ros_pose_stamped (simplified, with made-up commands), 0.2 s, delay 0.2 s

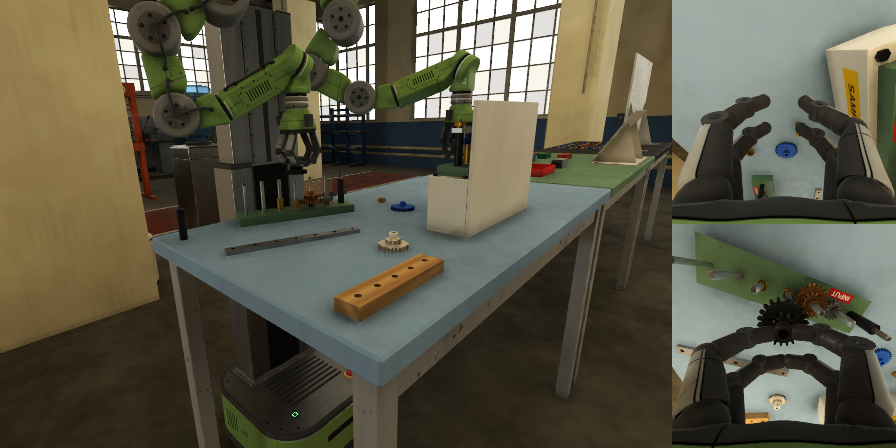R 146 -53 1002, 0 0 -100, 2 100 0, 11, tips 18 -14 130, 18 13 130, -18 6 130, -18 -5 130. L 364 396 1005, 0 0 -100, 92 -38 0, 30, tips 18 23 147, 18 -23 147, -18 -23 147, -18 23 147. Base. Camera 903 -686 1118, -68 68 -27, 71 70 -3
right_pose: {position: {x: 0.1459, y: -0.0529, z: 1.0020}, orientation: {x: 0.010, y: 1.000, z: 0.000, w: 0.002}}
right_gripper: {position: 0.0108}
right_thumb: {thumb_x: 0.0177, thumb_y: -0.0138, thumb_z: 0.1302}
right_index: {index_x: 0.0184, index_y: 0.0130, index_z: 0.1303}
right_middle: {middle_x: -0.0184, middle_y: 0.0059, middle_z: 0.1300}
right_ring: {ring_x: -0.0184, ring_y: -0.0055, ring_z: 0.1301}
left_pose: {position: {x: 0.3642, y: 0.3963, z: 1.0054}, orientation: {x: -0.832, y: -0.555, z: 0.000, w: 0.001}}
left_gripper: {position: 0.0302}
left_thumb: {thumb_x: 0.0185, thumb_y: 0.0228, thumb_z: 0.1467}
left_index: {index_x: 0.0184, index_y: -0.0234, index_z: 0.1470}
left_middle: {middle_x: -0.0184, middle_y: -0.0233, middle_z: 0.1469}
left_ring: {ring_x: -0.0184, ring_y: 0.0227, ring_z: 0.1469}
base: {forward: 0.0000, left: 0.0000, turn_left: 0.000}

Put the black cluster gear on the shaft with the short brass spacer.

right_pose: {position: {x: 0.1265, y: -0.0442, z: 0.9989}, orientation: {x: 0.009, y: 1.000, z: 0.001, w: -0.002}}
right_gripper: {position: 0.0000}
right_thumb: {thumb_x: 0.0180, thumb_y: -0.0024, thumb_z: 0.1237}
right_index: {index_x: 0.0164, index_y: -0.0050, index_z: 0.1193}
right_middle: {middle_x: -0.0184, middle_y: -0.0110, middle_z: 0.1179}
right_ring: {ring_x: -0.0184, ring_y: 0.0113, ring_z: 0.1190}
left_pose: {position: {x: 0.3641, y: 0.3966, z: 1.0053}, orientation: {x: -0.832, y: -0.555, z: 0.000, w: 0.001}}
left_gripper: {position: 0.0298}
left_thumb: {thumb_x: 0.0185, thumb_y: 0.0222, thumb_z: 0.1467}
left_index: {index_x: 0.0184, index_y: -0.0235, index_z: 0.1470}
left_middle: {middle_x: -0.0184, middle_y: -0.0234, middle_z: 0.1469}
left_ring: {ring_x: -0.0184, ring_y: 0.0231, ring_z: 0.1468}
base: {forward: 0.0002, left: 0.0000, turn_left: 0.000}
